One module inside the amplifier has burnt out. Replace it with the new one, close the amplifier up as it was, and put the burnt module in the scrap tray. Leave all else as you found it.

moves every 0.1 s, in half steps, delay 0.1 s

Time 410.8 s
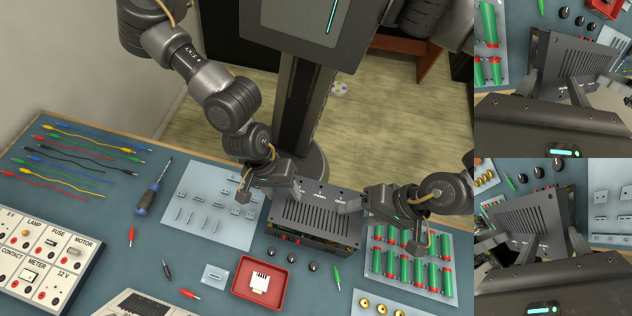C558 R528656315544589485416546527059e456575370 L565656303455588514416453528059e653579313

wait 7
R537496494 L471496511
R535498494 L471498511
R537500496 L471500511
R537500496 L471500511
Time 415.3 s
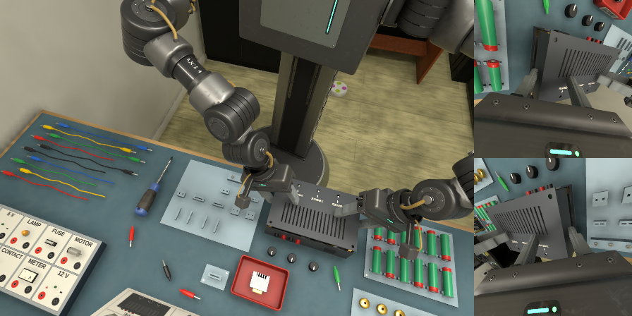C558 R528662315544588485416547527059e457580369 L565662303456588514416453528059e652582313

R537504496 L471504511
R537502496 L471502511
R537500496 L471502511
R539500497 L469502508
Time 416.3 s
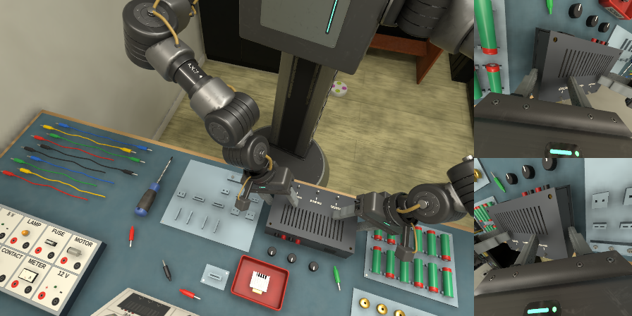C558 R528665315544588485416547527059e457582369 L565666303456588514416453528059e651582312

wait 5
L471494511
R539496497
R539498497 L471496511
R536498498
R536498498
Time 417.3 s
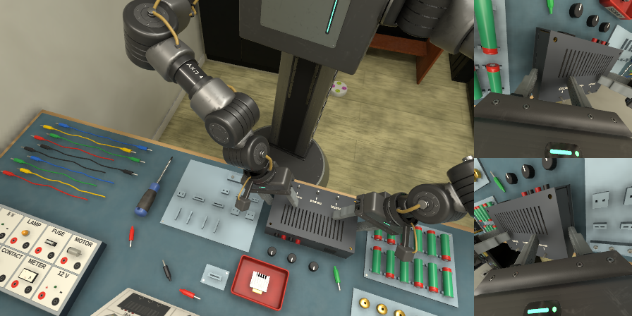C558 R528665316544588485416547527059e457582369 L565666303455588514416453528059e651583312

L469496508
hold
R537494494
hold
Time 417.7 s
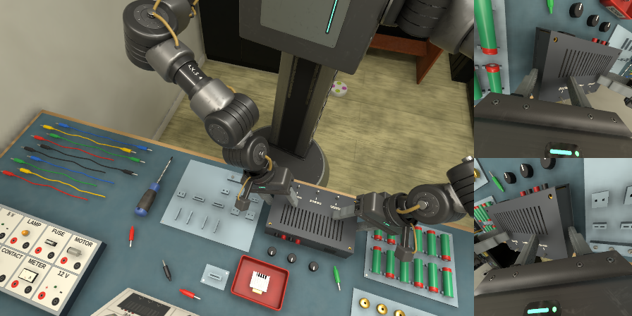C558 R528666316545588485416547528059e457582369 L565666303456588514416453528059e651583312

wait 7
R535494496 L473496509
R531496496495498487500 L475496509503502512500
R527496497495498489500 L479498508503502510500
R521496496497498492500 L483498506501502508500
R516498498497500494500 L487498505501502506500
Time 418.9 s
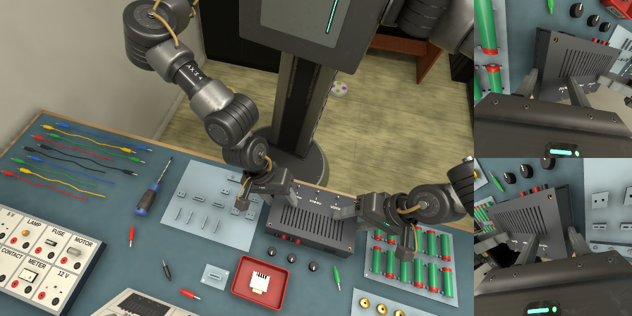C558 R528666316545588485416547527058e457582369 L565666303455588514416453528057e651583312

R510498499498500496500 L492500503502500504500
R508500501 L494500503
R506500499500500498500 L496502502502500502500
R504500500 L498502502
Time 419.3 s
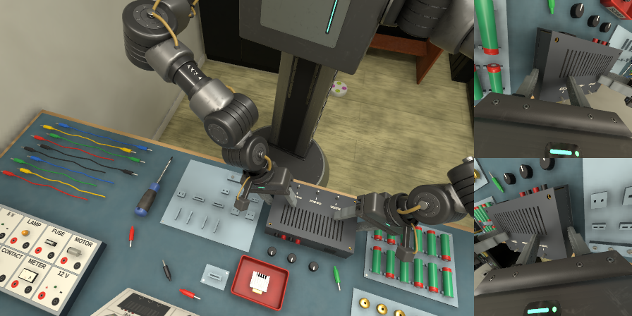C558 R527666316545588485416547528056e456582369 L565666303455588514416453528056e651583312

R502500500500500500500 L500502502500500500500
R500498502 L502500500500500500514
R498498502500500500514 L504498500
R494498503 L506496499
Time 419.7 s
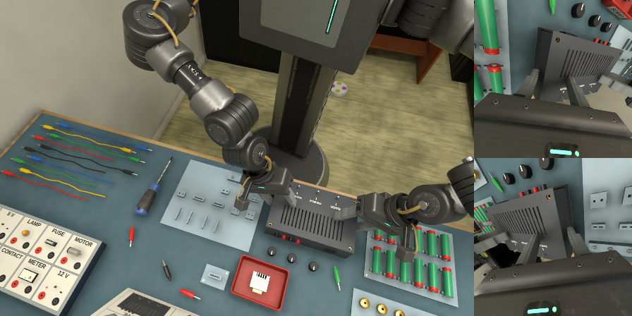C558 R527666316544588485416547528055e457582369 L566666303456589514416454528055e651583312

R492498503 L506496499500500500496
R494498501500500500494 L504498498
R498498500
hold
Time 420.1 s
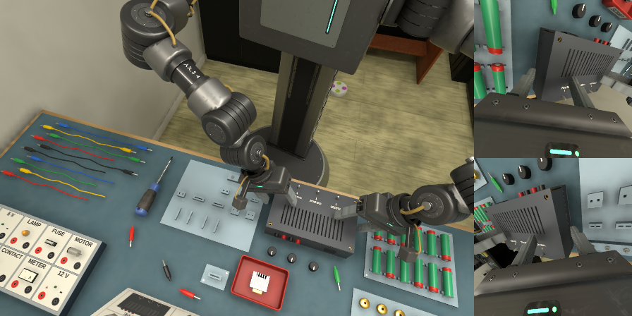C558 R526666316544588485416547528060e455582370 L567666303456589514416454528059e652583313

hold
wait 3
R500496500e500490498 L500494500
R500484500 L500482500e502482500
R500472502e496472500 L500472500e502478500
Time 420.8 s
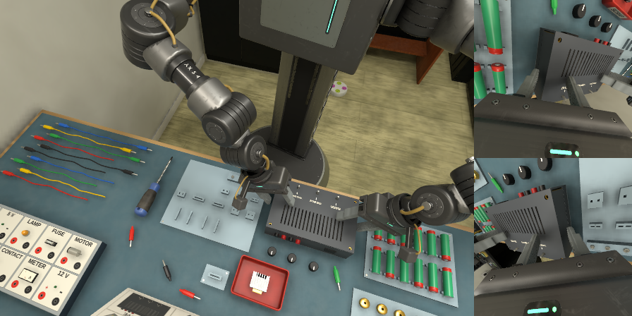C558 R526665316544588485416547528055e456582370 L567666303456589514416454528055e652583313

R500458502e496460500 L500460502e502466500
R500454500e500454500 L500456502e500458500
R500466500e500462500 L500466500e498456498
R500480500e500480500 L500478500e500480500
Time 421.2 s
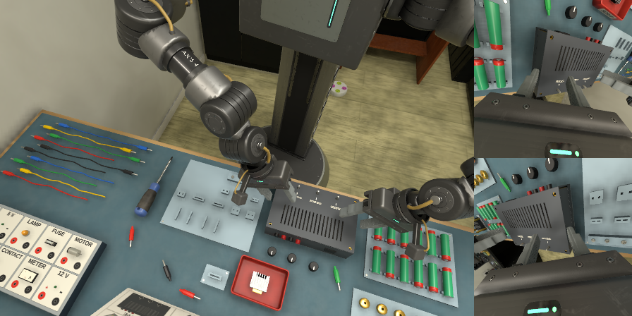C558 R526658316544588485416547528055e455574370 L567659303456589514416454528055e652576313

R500484500e498484500 L500482500e500488500
R500470500e498474500 L500472500e502476500
R500468500e498470500 L500470500e498470500
R500466502e500468500 L500466502e500466500
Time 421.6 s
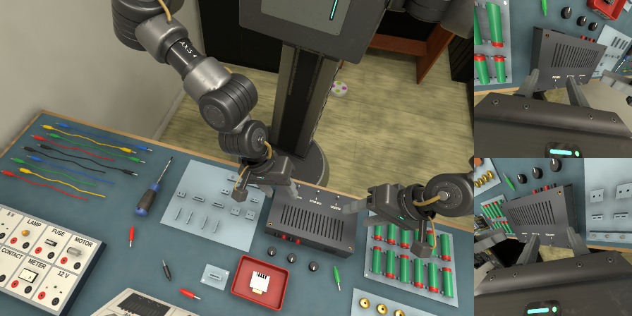C558 R526653316544588485416547528055e455570370 L567654303456589514416454528055e652571313

R500472502e500470500 L500470502e500470500
R500476500e498476500 L498476500e500476500
R500488500e498488500 L500488500e500488498
R500492500e500490498 L500492500e498486498
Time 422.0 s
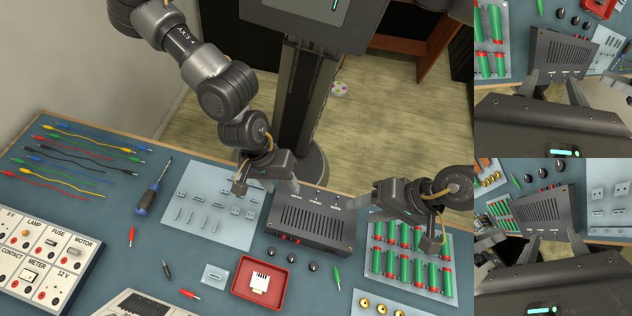C558 R526648316544588485416547528055e455564370 L567648303456589514416454528055e652566313

Re498490500 Le498486498
hold
hold
hold
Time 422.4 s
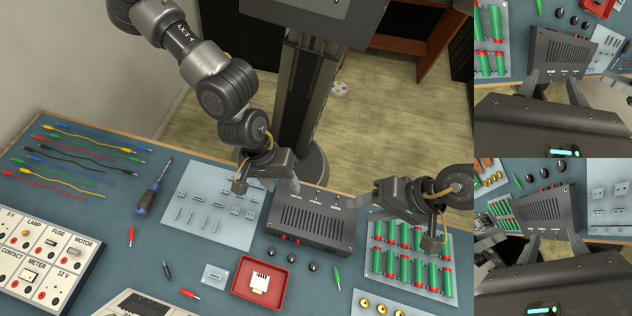C558 R526647316544588485416547528055e456563370 L567647303456589514416454528055e652564313

hold
hold
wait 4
R485500504502500502500 L491500505500500498503
R469498506503500508500 L480502512498500496494
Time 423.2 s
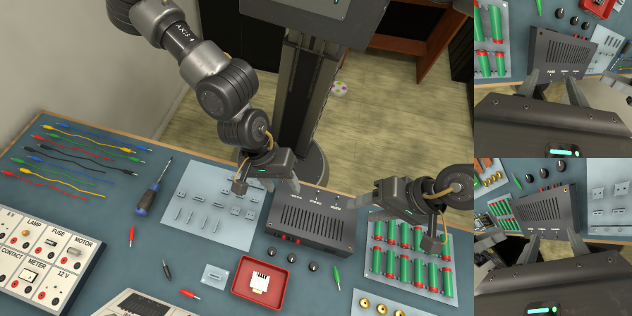C558 R526647316544588485416547528055e456563370 L567647303456589514416454528055e652564313

R449498508504500515500 L465504520497500490500
R436498510504500519503 L456506527495500487487
R430498512506500519500 L450504528496500485500
R428496511506500519500 L448504528496500485496
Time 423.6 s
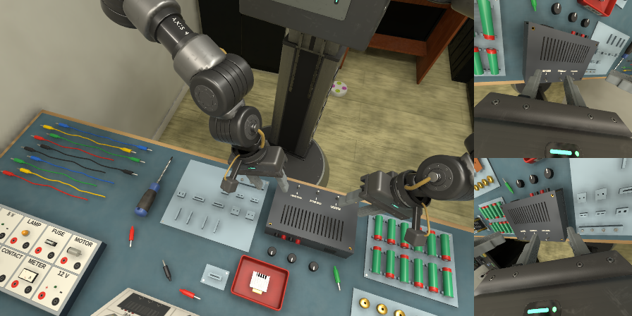C558 R518647318537592487413539529055e454559371 L561648306461591513413459528045e645563309

R426494515508500521497 L446502528496500485500
R423494517508500521494 L450502528496500485497
R423496517508500521500e495466507 L450500528494500485500e409482471
R424498515506500521500 L452502529494500485496
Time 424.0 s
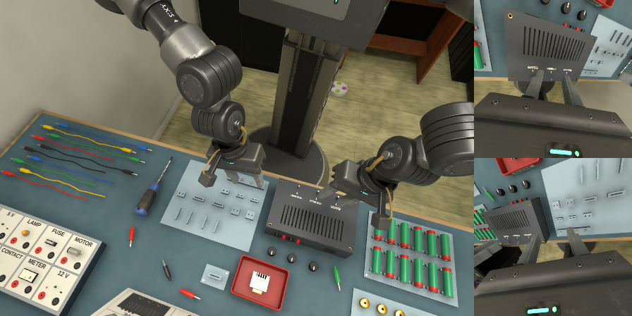C558 R503646321524597492408525531052e451553372 L551649312470595510410468529038e630562303

R426498515506500521500 L450502528496500485500
R428496515506500521500 L452502529496500485496
R425496517508500521500 L448504528496502485500
R424494515508500519503 L451506526496500485496
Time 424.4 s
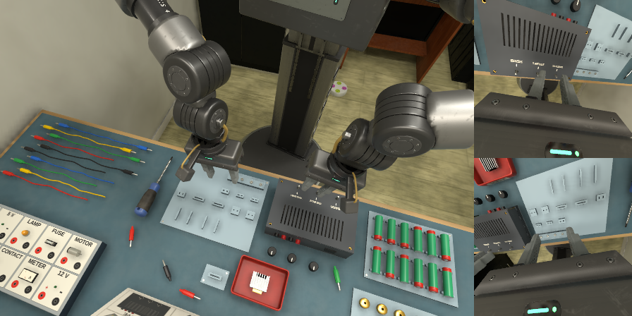C558 R488645324510599496406511532052e450548373 L542649318480598506407479530030e611559299

R424500513504500515500 L450506528496500485500
R426504509503500508500 L448506530496500485496
R429510508502500504496 L448506530496500483500
R431514506 L450506528496500485497
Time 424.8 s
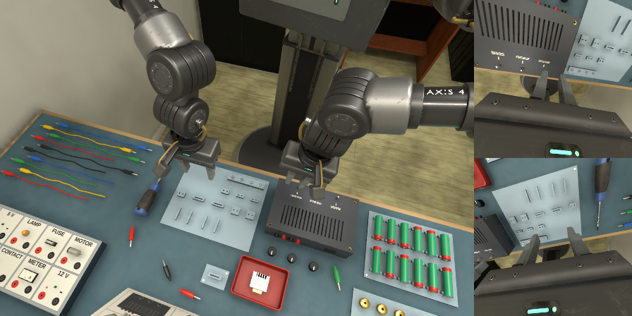C558 R475645327501600499405501532055e447546375 L533650322488599504406488531022e591558299

R433516506 L452512527495500487500e407496521
R433514508 L457518523495500489500
R432514510 L461530522
R433514508 L465538522
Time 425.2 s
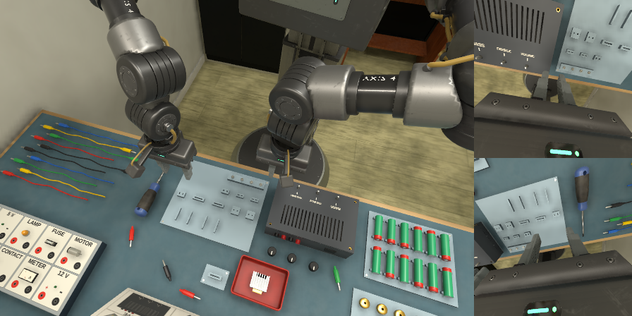C558 R460648328500600500405500532051e440547379 L522653328499600500405499531019e572558304

R431514506e463520520 L472546519
R435516504 L476548515
R441516505 L483552510500500500500
R451514504 L487554507
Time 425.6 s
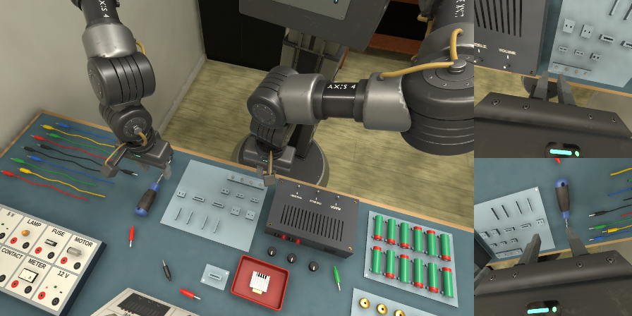C558 R447651330500600500405500532051e433551383 L516661332500600500405500531019e564565307

R463508504e480518512 L494550503
R475504503e483520510 L496542502
R485502504e489512507 L498532500
L502524500
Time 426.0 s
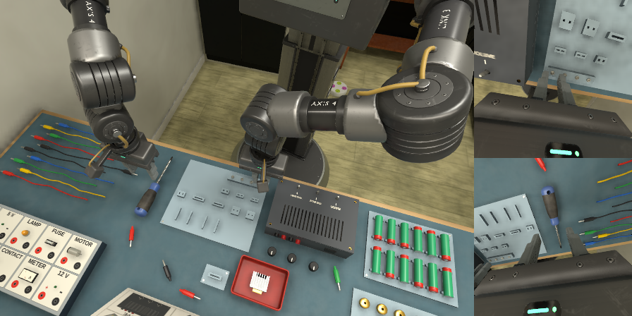C558 R439653331500600500405500532051e430554385 L514671333500600500405500531019e561572308

L502512500
hold
hold
R500500500
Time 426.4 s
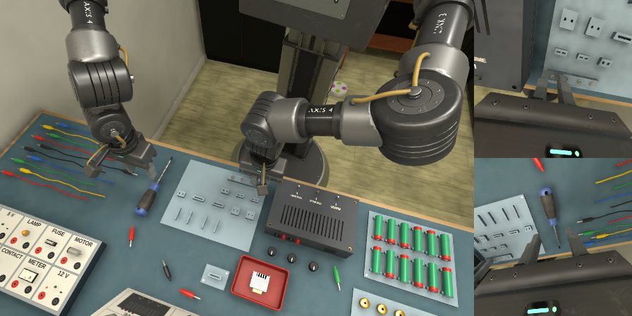C558 R438653331500600500405500532051e429554385 L514674333500600500405500531019e561574309

hold
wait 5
L502502502
hold
L502506502
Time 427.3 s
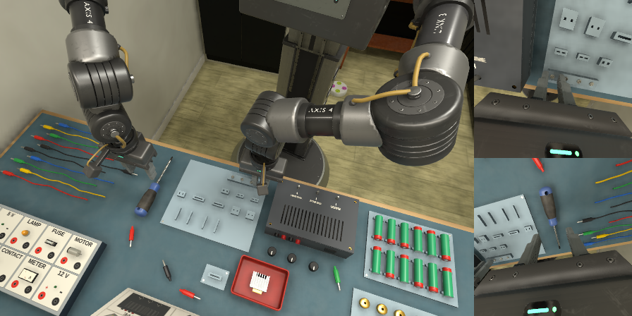C558 R438653331500600500405500532051e429554385 L515675333500600500405500531019e561575309

L502506502
L502506502
L502504502
hold
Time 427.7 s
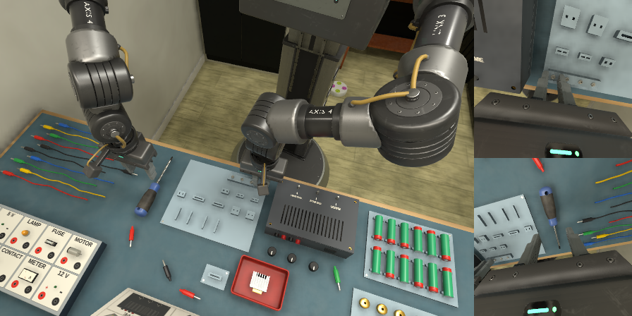C558 R438653331500600500405500532051e429554385 L515676334500600500405500531019e561575309

hold
L500500500
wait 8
L500500500500500500496
hold
L500500500500500500496
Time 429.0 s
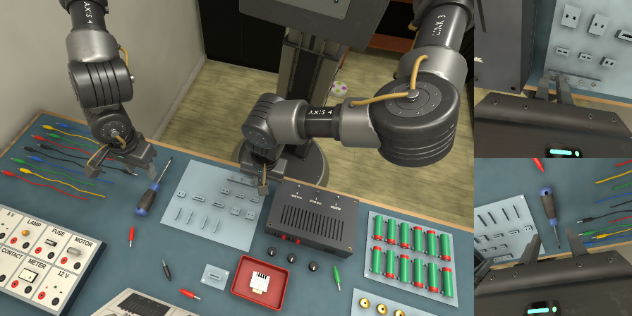C558 R438653331500600500405500532051e429554385 L515676334500600500405500531014e561576309

hold
L500500500500500500497
hold
hold
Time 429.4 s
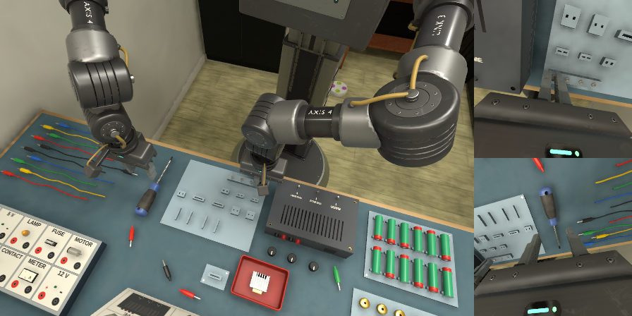C558 R438653331500600500405500532051e429554385 L515676334500600500405500531008e561576309

hold
L500500500500500500497
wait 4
L500492500
L502482500
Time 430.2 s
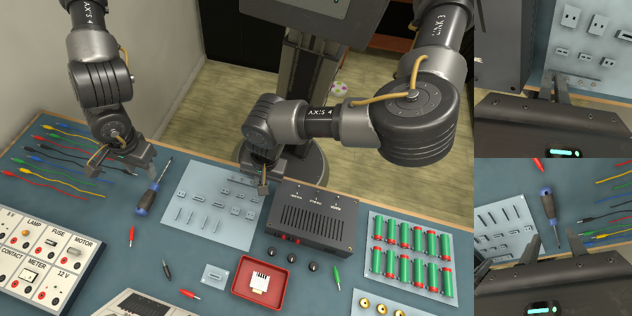C558 R438653331500600500405500532051e429554385 L515676334500600500405500531008e561576309

L500466500
L500456500
L500450500
L502450500
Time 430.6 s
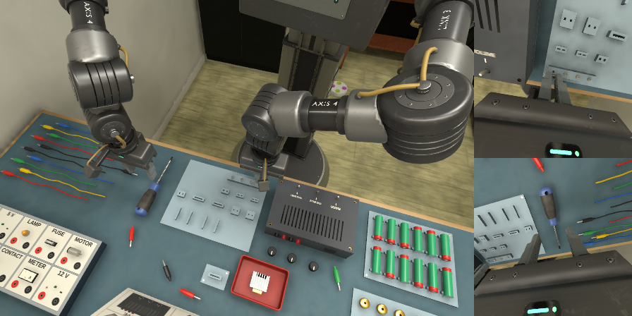C558 R438653331500600500405500532051e429554385 L515669334500600500405500531008e561572308

L506454501
L510460499
L521472496
L531486494
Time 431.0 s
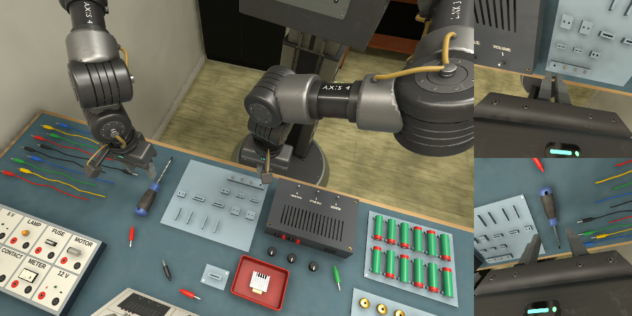C558 R438653331500600500405500532051e429554385 L516660334500600500405500531008e563565307

L539496491e534490486
L544500489e536492488
L541502491
L535502492
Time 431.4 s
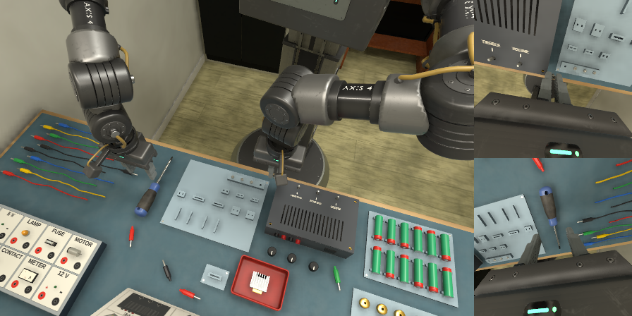C558 R438653331500600500405500532051e429555385 L524659332500600500405500531008e569563304

L523508495
L513508495
hold
hold
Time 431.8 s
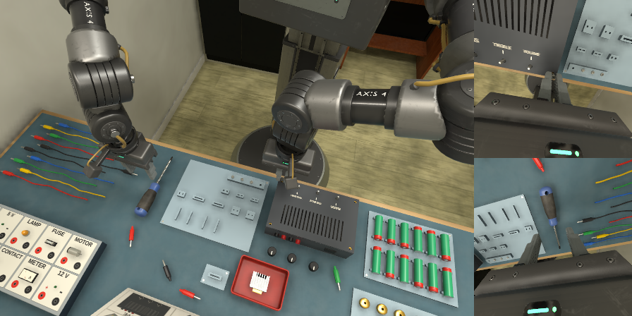C558 R438653331500600500405500532051e429554385 L528661330500600500405500531008e574564303

L500500500
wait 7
L500500502
hold
L500502502
L500504500
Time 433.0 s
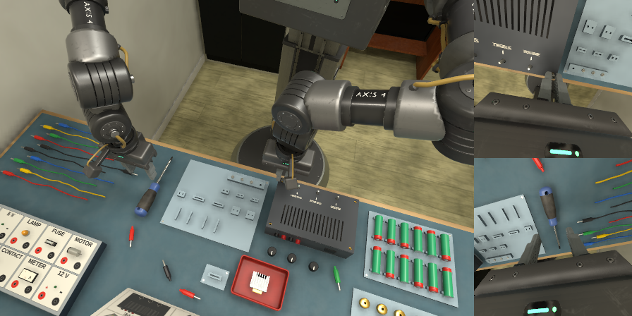C558 R438653331500600500405500532051e429554385 L528661331500600500405500531008e574564303

L500506500
L500506498
L502508500
L502508500
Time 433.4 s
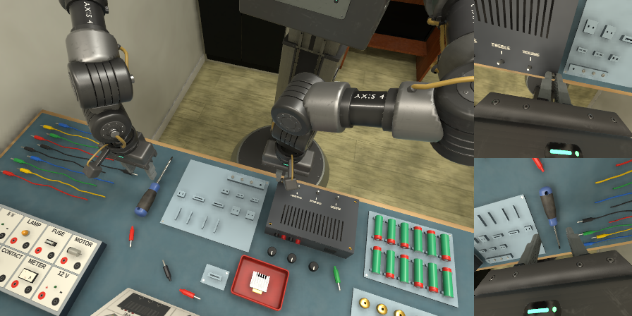C558 R438653331500600500405500532051e429554385 L528662331500600500405500531008e574565303

hold
hold
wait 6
L500500500500500500511
hold
